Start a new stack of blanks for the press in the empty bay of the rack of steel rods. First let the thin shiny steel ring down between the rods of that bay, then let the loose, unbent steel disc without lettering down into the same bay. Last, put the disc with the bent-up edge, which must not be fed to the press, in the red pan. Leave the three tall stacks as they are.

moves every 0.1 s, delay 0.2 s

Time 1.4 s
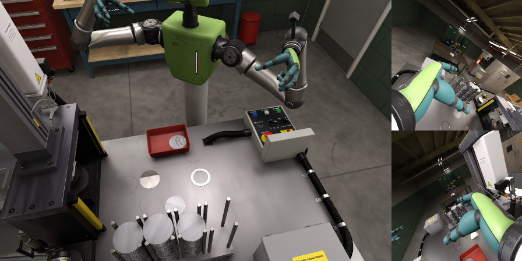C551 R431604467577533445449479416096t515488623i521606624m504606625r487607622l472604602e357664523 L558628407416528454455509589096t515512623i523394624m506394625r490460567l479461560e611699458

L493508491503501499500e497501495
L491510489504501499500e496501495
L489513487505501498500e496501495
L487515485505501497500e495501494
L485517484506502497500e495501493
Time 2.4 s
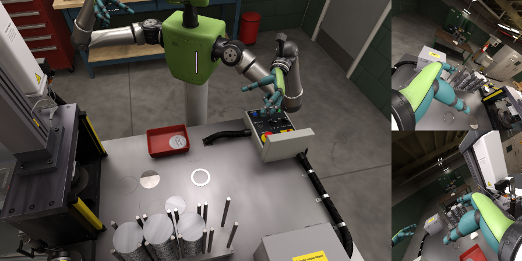C551 R431604467577533445449479416096t515488623i521606624m504606625r487607622l472604602e357664523 L543645393417544466460495592096t515512623i523394624m506394625r490460566l479461560e606700451

L472531484508502493500e491500489
L471533485508503492500e490500489
L470535486508503491500e490499489
L470537489507503491500e490499489
L469539491507503490500e489499489
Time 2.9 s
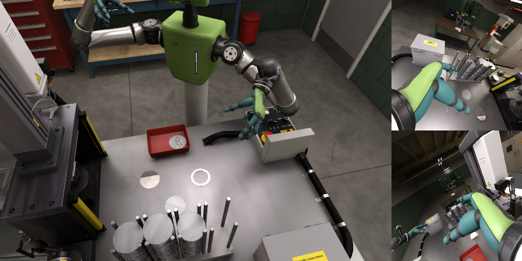C551 R431604467577533445449479416096t515488623i521606624m504606625r487607622l472604602e357664523 L528663384422559478464487592096t515512623i523394624m506394625r490460566l479461560e601700445

L471539492506503489500e489497488
L471541494506503488500e489496488
L473540497505503488500e489496488
L475540499505503487500e489495488
L477540500504503487500e489495489
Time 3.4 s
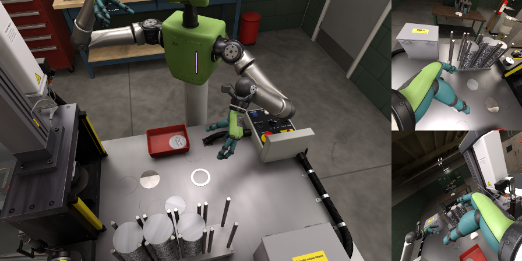C551 R431604467577533445449479416096t515488623i521606624m504606625r487607622l472604602e357664523 L512686381436576490466483592096t515512623i523394624m506394625r490460566l479461560e595698439

L479540501503503486500e489495489
L484539502503503486500e490494490
L487537503502503487500e491494491
L489536504501503487500e491494492
L492534504501502487500e492493492
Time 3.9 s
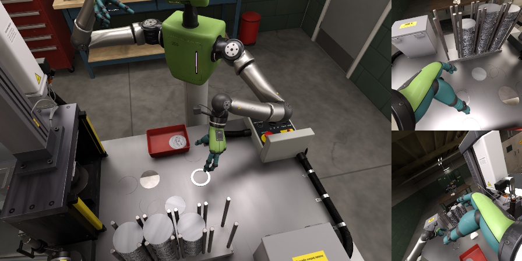C551 R431604467577533445449479416096t515488623i521606624m504606625r487607622l472604602e357664523 L503708382457591499467486593096t515512623i523394624m506394625r490460566l479461560e590695433

L495532504501502487500e492493492
L497529503500503488500e493494493
L499526503499503489500e494494494
L501524503499502489500e494494495
L502521502499502490500e494495495
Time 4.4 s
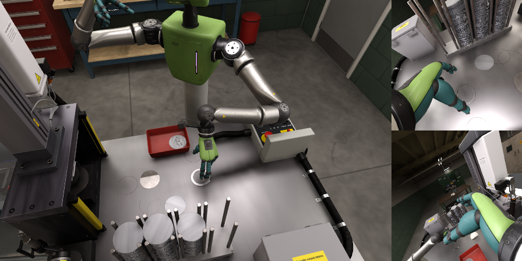C551 R431604467577533445449479416096t515488623i521606624m504606625r487607622l472604602e357664523 L501725384480598501470493595096t515512623i523394624m506394625r490460566l479461560e585692429

L502519502500502491500e495495496
L503516502500502493500e496495496
L504513501499501494500e497496497
L504510501499501495500e498497498
L503507501499501496500e498497498
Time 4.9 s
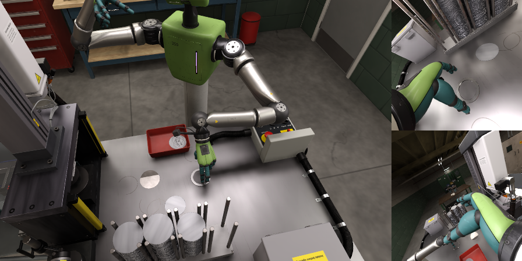C551 R431604467577533445449479416096t515488623i521606624m504606625r487607622l472604602e357664523 L503735385496600500472499596096t515512623i523394624m506394625r490460566l479461560e583689427

L502505500500500497500e498498498
L501503500500500498500
hold
hold
hold
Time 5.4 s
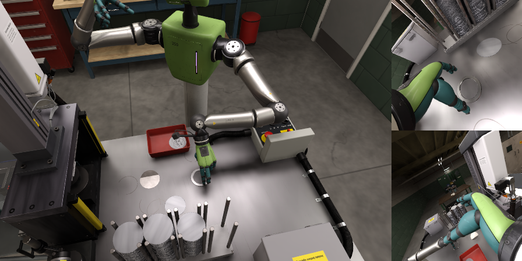C551 R431604467577533445449479416096t515488623i521606624m504606625r487607622l472604602e357664523 L504737386500600499473501596096t515512623i523394624m506394625r490460566l479461560e582689426

L500501500
L500504500
L500506500
L500506499
L499505499
L499505500
L500505501
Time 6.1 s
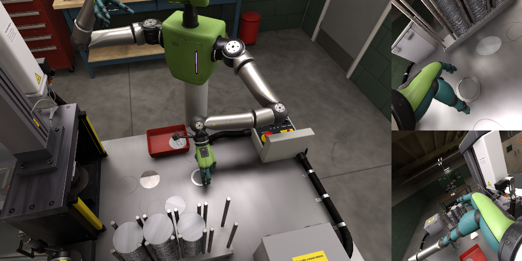C551 R431604467577533445449479416096t515488623i521606624m504606625r487607622l472604602e357664523 L504740385501600499473501596096t515512623i523394624m506394625r490460566l479461560e582690427

L500506500
L500506500
L499506500
L500505500
L500505500
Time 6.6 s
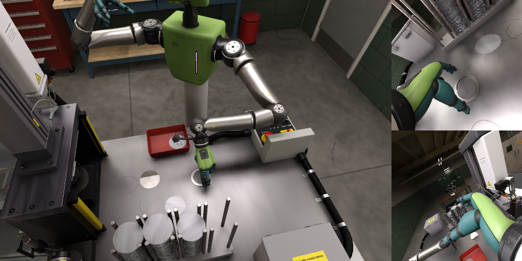C551 R431604467577533445449479416096t515488623i521606624m504606625r487607622l472604602e357664523 L504743386500600499473501596096t515512623i523394624m506394625r490460566l479461560e582691427

L500505500
L500506500
L500506500
L500506500
L500506500
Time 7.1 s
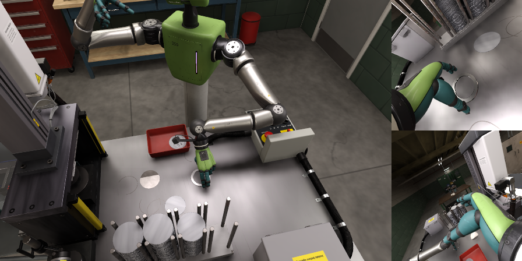C551 R431604467577533445449479416096t515488623i521606624m504606625r487607622l472604602e357664523 L504746386500600499473501596096t515512623i523394624m506394625r490460566l479461560e582692427

L500506500
L500505500
L500505500
L500506500
L500506500
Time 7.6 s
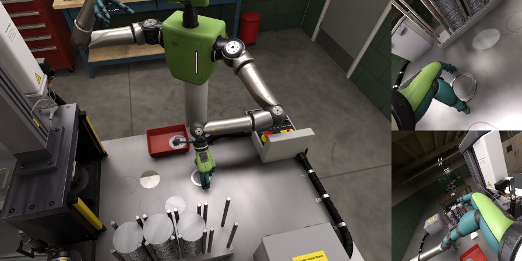C551 R431604467577533445449479416096t515488623i521606624m504606625r487607622l472604602e357664523 L504749386500600499473501596096t515512623i523394624m506394625r490460566l479461560e582693427

L500500500
hold
Lm501500500
hold
hold
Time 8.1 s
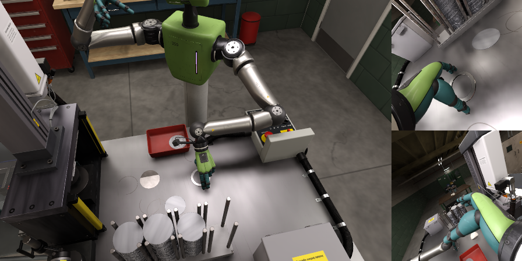C551 R431604467577533445449479416096t515488623i521606624m504606625r487607622l472604602e357664523 L504749385501600499473501596096t515512623i523394624m506394625r490460566l479461560e581694427

L500500500
Lt500495501i500509501m500506500
Lt500489501i500514501m500512500
Lt500489501i501513500m500513500
Lt500487500i501511500m500513500
L500501500t500499500i500497500m500513500
Lm500512500
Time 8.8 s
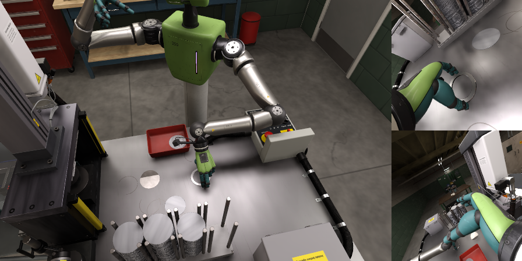C551 R431604467577533445449479416096t515488623i521606624m504606625r487607622l472604602e357664523 L504749385500600499473501596081t515503624i524408625m506406625r490460566l479461560e581694427

Lt500489501i499507500m500501500r500500499l500500499
Lt500488501i500509500m500499500r500500497l500500498
L500501501m500499500l500500497
Lt501489501i500505500m500502500r500500497
Lt501489500i500505500m500504500
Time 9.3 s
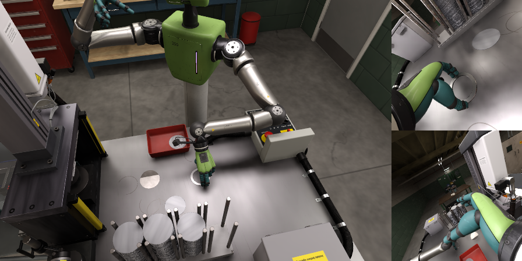C551 R431604467577533445449479416096t515488623i521606624m504606625r487607622l472604602e357664523 L504748386500600499473501596074t515500624i524411625m506411625r490460564l478461558e582693427

L500501499t501489500i500505500m500505500r500499498l501499498
Lt501490500i500504500
L500501500t501489500i500505500m500505500r500499498l500499498
Lt501488500m500506499
Lt501487500i499506500r499500498l500500499
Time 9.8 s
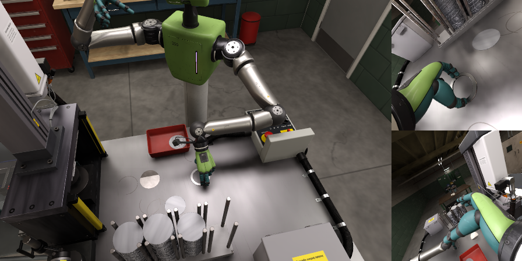C551 R431604467577533445449479416096t515488623i521606624m504606625r487607622l472604602e357664523 L504748385500600500473501596065t515494624i524415625m506412625r490459560l478459554e582693427

Lt501486500m500507499l500500499
Lt501484499i499507500r500499498l500500499
hold
L500500500t501482499i499508500m500509499l501499499
Lt501481499i499509500r500499499l500499498
L500501500t501480499i499510500m500510499r500499498
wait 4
L500499500
L500496500
L501490498499500500500
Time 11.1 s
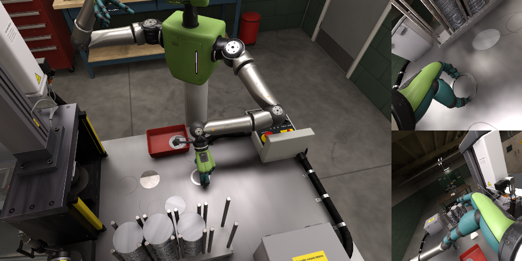C551 R431604467577533445449479416096t515488623i521606624m504606625r487607622l472604602e357664523 L504748386500600499473501596065t515493625i524415626m506412625r490457556l478458551e582693427

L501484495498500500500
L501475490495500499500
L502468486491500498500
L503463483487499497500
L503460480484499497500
